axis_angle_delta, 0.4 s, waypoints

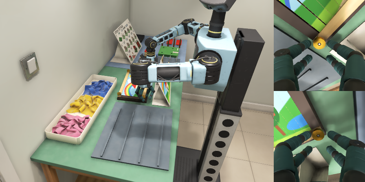R 394 -318 50, -8 3 -100, -35 -94 0, 31, tips 18 -24 131, 19 24 131, -19 23 131, -19 -24 131. L 370 6 48, -6 6 -100, -72 -69 0, 31, tips 19 23 131, 19 -24 131, -19 -24 131, -19 23 131. Base. Camera 181 1044 798, 19 -81 -56, -97 -24 2

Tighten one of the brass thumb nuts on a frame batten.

right position: 0.0 -0.3 -0.1; rotation: 0.01 0.01 1.00 10.5; gripper: 3.1; thumb: 0.0 0.0 0.0; index: 0.0 0.0 0.0; middle: 0.0 0.0 0.0; ring: 0.0 0.0 0.0
left position: 0.0 0.0 -0.1; rotation: -0.02 0.02 -1.00 0.6; gripper: 3.1; thumb: 0.0 0.0 0.0; index: 0.0 0.0 0.0; middle: 0.0 0.0 0.0; ring: 0.0 0.0 0.0
base: 0.0 0.0 0.0
